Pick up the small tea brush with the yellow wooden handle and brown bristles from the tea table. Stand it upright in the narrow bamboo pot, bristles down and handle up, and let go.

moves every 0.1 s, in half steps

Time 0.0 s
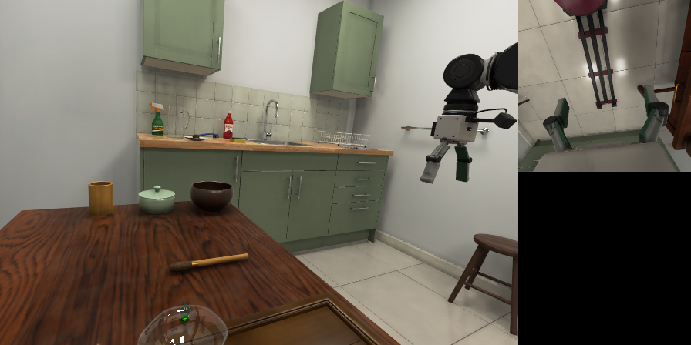C510 R611529405500600500411500455126e669394326

hold
B503500500
B512500500
B525500500
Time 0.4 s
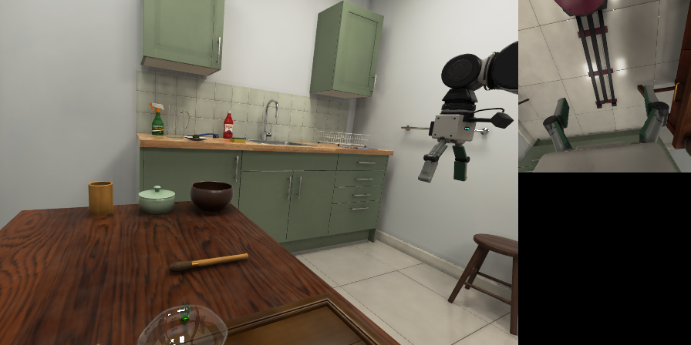C510 R611529406500600500411500455126e669394328

B537500500
B547500500
B556500500
B563500500
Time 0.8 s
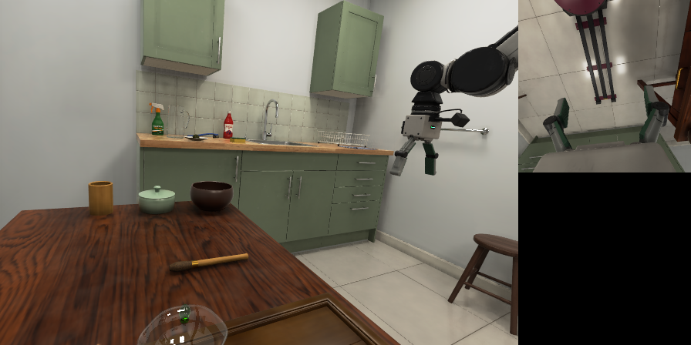C510 R601529426500600500411500455126e660394344

B567501499
B568501499
B567500500
B563500500
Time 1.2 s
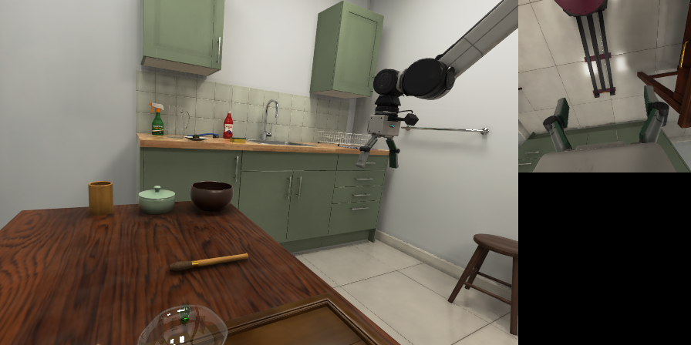C510 R588529452500600500411500455126e647394369

B557500500
B550500500
B541500500
B530500500
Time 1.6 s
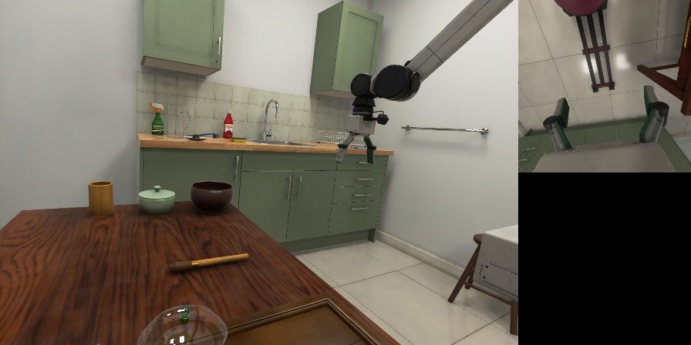C510 R579529469500600500411500455126e638394389

B517500500
hold
hold
hold
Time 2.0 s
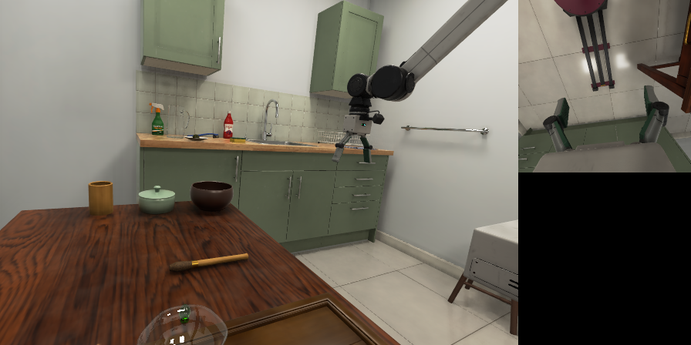C510 R578529471500600500411500455126e636394392

hold
hold
hold
R482500481500490500494
R460500459501480502486
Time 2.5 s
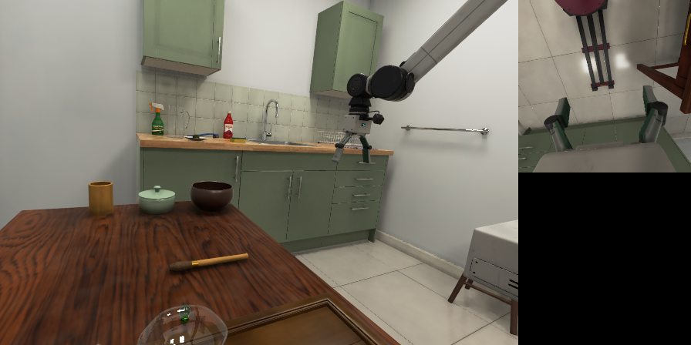C510 R577529470500600500412500453119e636394392

R430500427504466502500
R410500404504456502491
R396500392504450502500
R392500385502446503490
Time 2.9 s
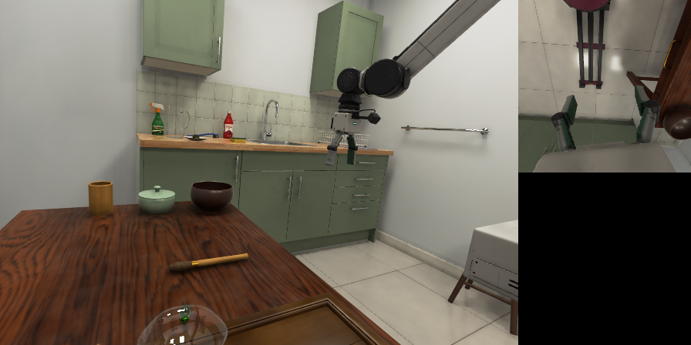C510 R562529455499600502426501432102e633393387

R389500384503446505500
R390502382502444506490
R388506383502444506500
R388512383501444504490
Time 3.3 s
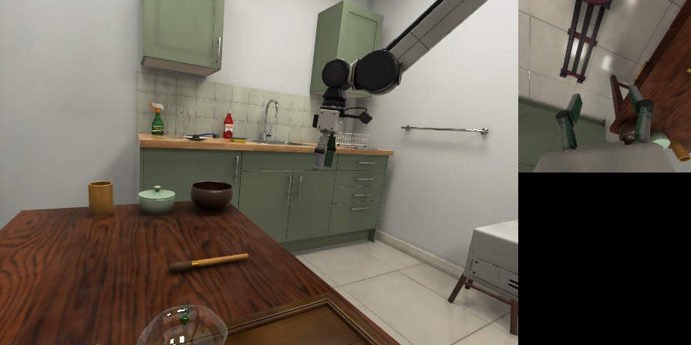C510 R545530438496600503448501414088e628393382

R388522383499446506500
R389530384499446506490
R393540387499446506500
R394548388499448506497
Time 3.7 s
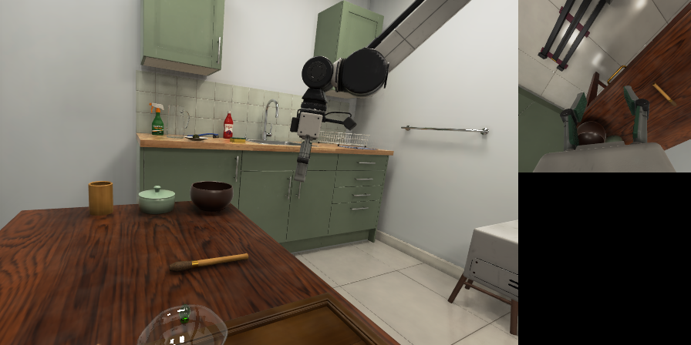C510 R525535416493600502482501402071e618396379

R394554388499450506500
R394558391499454506500
R396562392499456506500
R398566393499458506500
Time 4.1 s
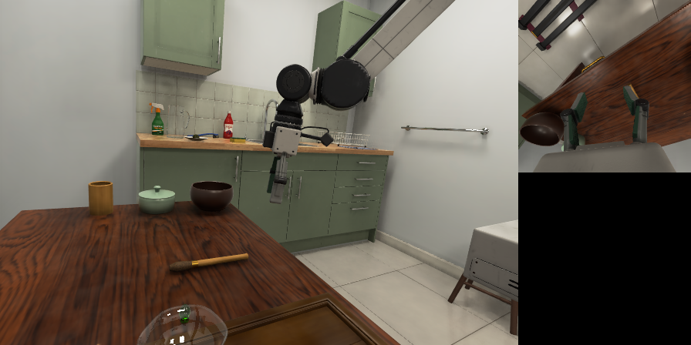C510 R507545397490599500509501400070e603403377

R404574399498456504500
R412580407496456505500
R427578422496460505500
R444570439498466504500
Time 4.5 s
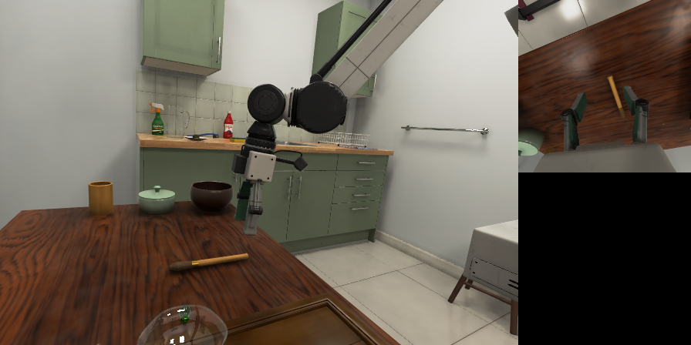C510 R492558382488599496533500406070e588413373

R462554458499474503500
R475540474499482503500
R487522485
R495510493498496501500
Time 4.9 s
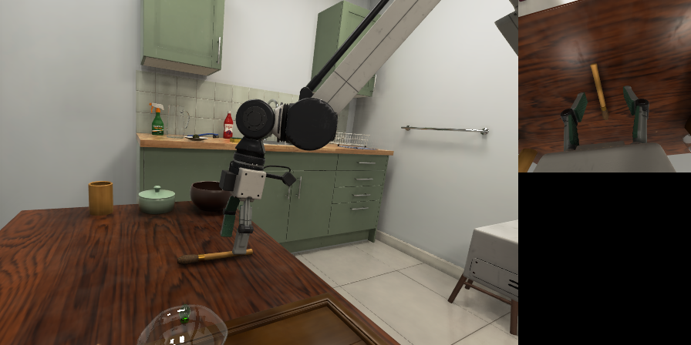C510 R488564378487599495542500409071e581419371

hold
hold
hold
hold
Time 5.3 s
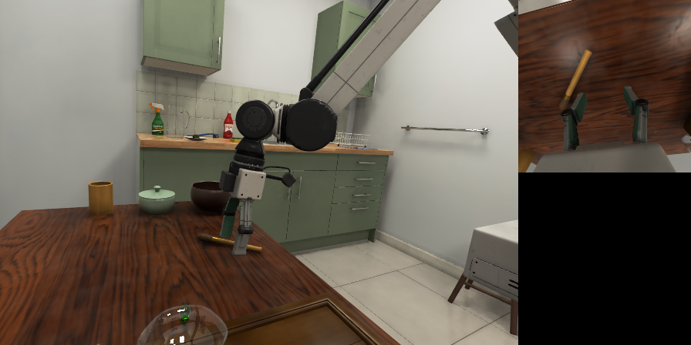C510 R488565377487599494543500410070e580419371

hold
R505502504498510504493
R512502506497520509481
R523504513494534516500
